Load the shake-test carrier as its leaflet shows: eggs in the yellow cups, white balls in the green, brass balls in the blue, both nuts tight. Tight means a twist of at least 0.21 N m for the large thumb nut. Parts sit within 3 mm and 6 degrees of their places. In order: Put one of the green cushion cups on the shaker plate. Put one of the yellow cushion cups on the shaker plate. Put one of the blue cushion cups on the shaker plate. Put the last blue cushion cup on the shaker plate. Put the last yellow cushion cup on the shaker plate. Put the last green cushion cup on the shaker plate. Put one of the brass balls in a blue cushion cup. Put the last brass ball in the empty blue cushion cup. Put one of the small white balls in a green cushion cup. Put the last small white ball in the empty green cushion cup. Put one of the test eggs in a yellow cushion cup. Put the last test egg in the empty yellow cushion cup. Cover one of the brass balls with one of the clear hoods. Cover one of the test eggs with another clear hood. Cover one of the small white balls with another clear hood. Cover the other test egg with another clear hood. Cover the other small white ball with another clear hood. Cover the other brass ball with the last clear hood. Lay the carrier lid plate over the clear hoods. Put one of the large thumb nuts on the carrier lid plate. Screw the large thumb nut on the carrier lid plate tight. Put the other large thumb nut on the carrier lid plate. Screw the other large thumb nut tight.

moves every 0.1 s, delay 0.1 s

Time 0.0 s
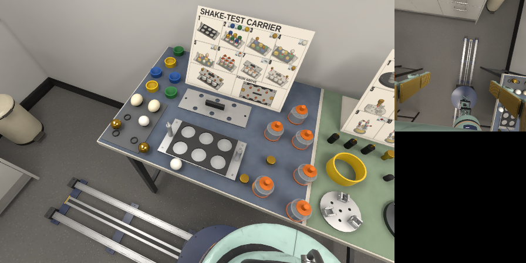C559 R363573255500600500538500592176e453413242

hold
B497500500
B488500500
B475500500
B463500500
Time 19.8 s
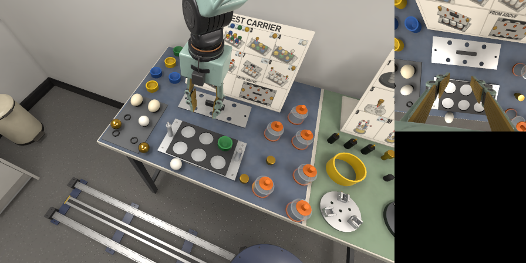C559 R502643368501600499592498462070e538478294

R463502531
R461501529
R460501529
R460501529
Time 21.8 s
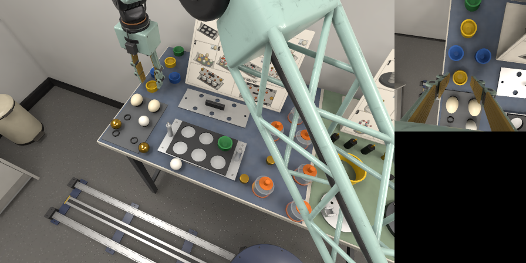C559 R450655410500600500592500462070e508518321

R500506500
R500510500
R499510500
R499510500
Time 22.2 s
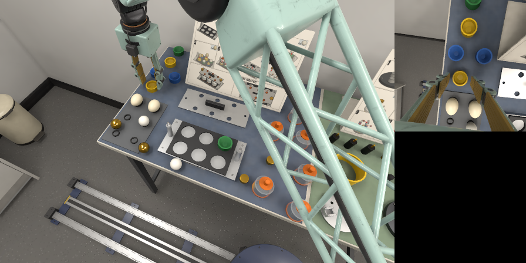C559 R449658410500600500592500462070e507520322

R500508500
R501505500
hold
hold
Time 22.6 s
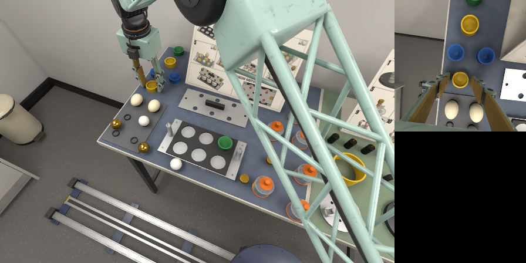C559 R450660410500600500592500462070e507521322

R500500500500500500476
hold
hold
hold
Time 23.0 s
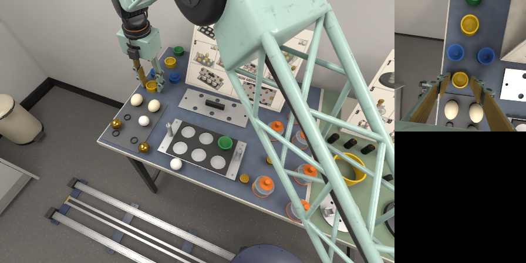C559 R450660410500600500592500462051e507521322

hold
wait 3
R499494500
R499487500
R500478500
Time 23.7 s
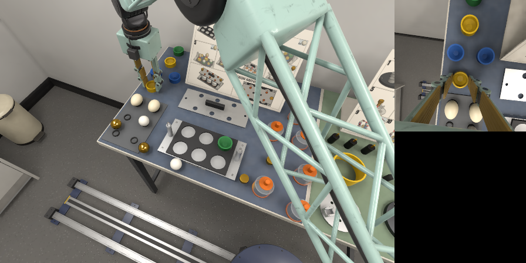C559 R449659410500600500592500462051e507520322

R502474499
R506467495
R511465490
R521474483
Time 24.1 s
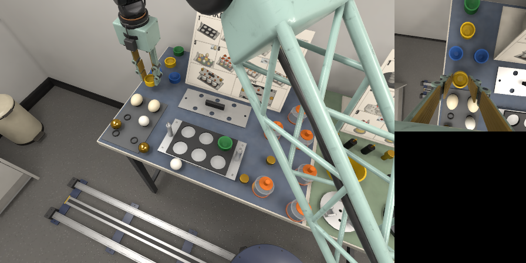C559 R452645408500600501592501462051e511511317

R529487477
R533496474
R534498473
R535499473
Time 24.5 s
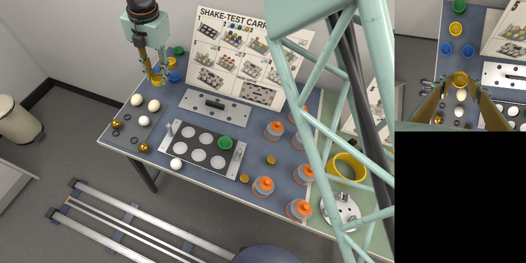C559 R463641398499600502592502462051e520497309

R535499473
R535499472
R534499472
R534499473
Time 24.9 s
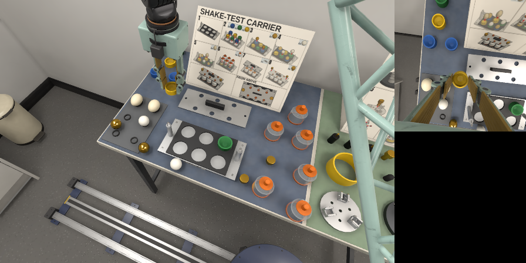C559 R478641386499600501592502462051e529487301

R534500472
R532501470
R529501467
R524502465
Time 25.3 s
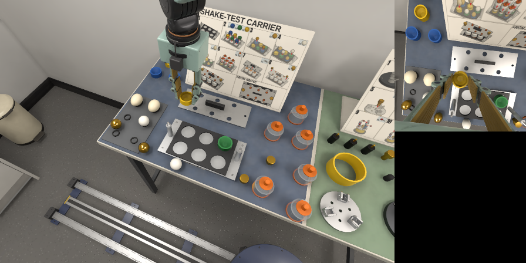C559 R493642372499600501592502462051e536478293

R521504463
R519505461
R518506462
R517509464
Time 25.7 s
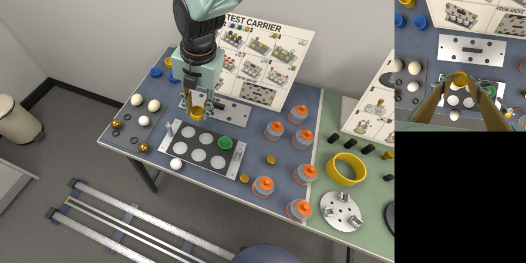C559 R502644355499600502592501462051e540472285

R515513470
R511517479
R506520487
R503519494
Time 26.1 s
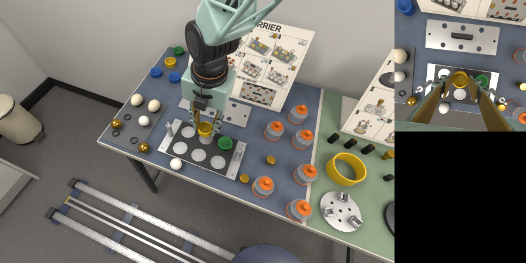C559 R506651346500600501592500462051e541471284

R501514498
R500507500
hold
hold
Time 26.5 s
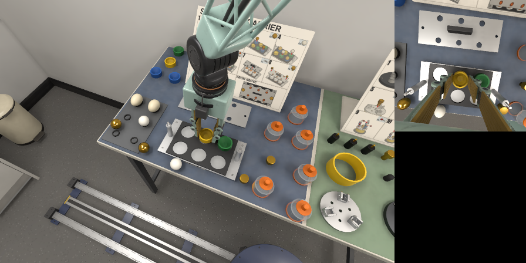C559 R507655345500600500592500462051e539473286

hold
R500500500
R501502500
R501503500
R500504500
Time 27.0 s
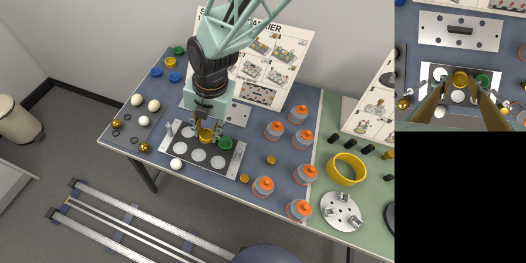C559 R507655345500600500592500462051e539473287

R500503500
R500503500
R500503500
R500504500
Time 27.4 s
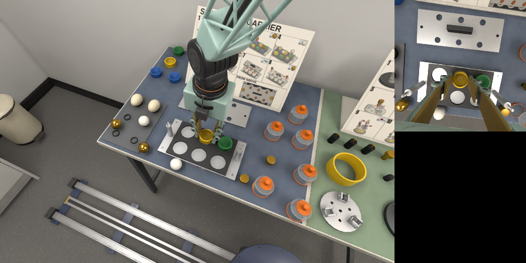C559 R507657345500600500592500462051e539474288

R500503500
hold
R500500500
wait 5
R500500500500500500514
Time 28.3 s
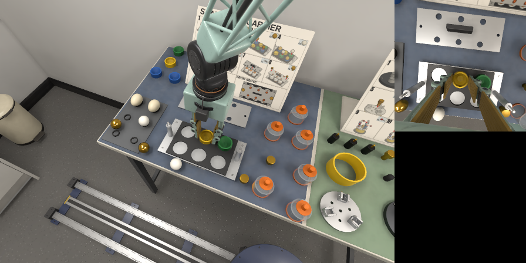C559 R507657345500600500592500462051e538474288

R500500500500500500507
hold
hold
hold
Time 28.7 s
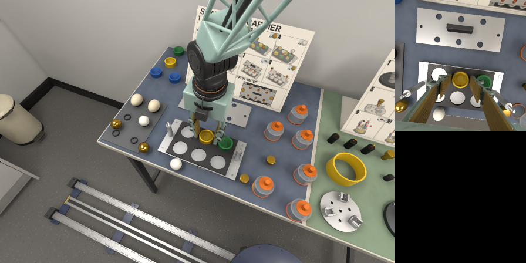C559 R507657345500600500592500462058e538474288

hold
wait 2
R500495500
R500490500500500500512
R500483500
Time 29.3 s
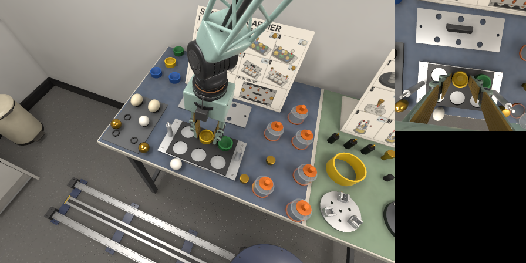C559 R507656345500600500592500462058e539473287

R499479502
R496475509500501500500
R493476518499502500500
R488484530499505500500
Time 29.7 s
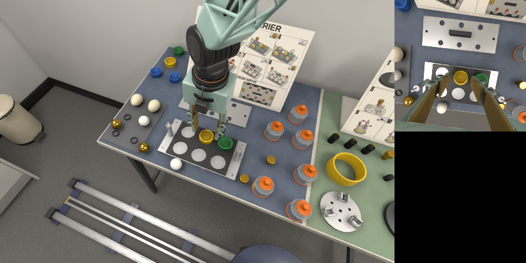C559 R506646347500600500592500461070e542470282

R485493538499509500500
R483498543500513500500
R483499544501515500500
R482499544501516500500
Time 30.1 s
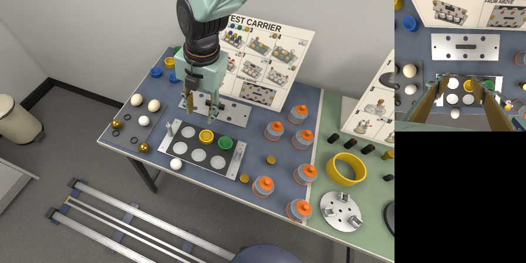C559 R499642366500600499584499445070e538476291

R481501545501517500500
R480501545501517501500
R480501543502517501500
R480501543502517501500
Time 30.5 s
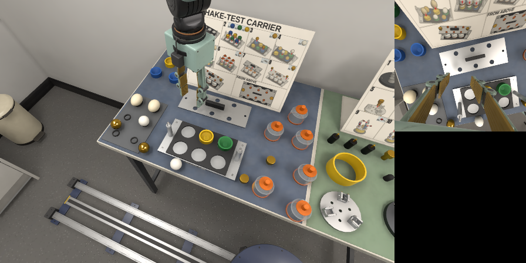C559 R491642385501600498567498426070e534486303

R479502543502517501500
R480503543502516500500
R479503542502515500500
R478503543502513501500
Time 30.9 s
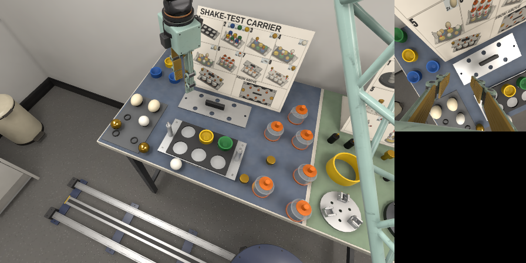C559 R483642401501600498550497413070e528498314

R479504542503510501500
R481509539503506501500
R483515533
R489524523
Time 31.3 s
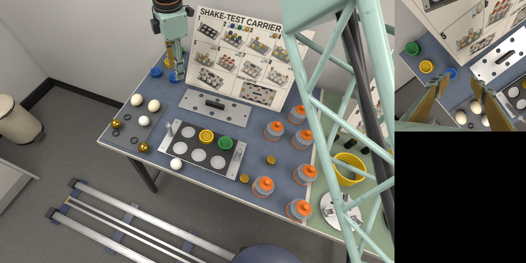C559 R474646419501600498539498408070e523512325

R494529512502500501500
R498527505
R500523502
R500517501
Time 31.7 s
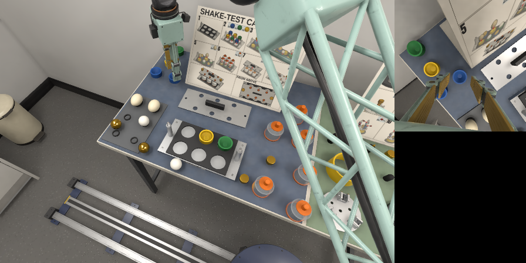C559 R473657423501600499538499408070e521520329

R500513500
hold
R500502500
hold
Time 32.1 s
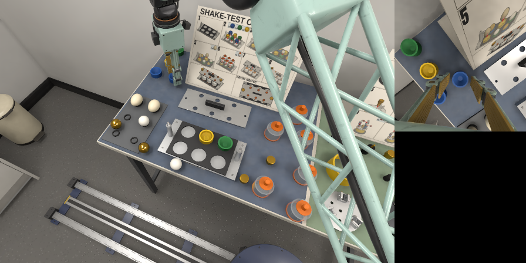C559 R473660423500600500539500408070e520520330

R500501500500500500476
hold
hold
hold
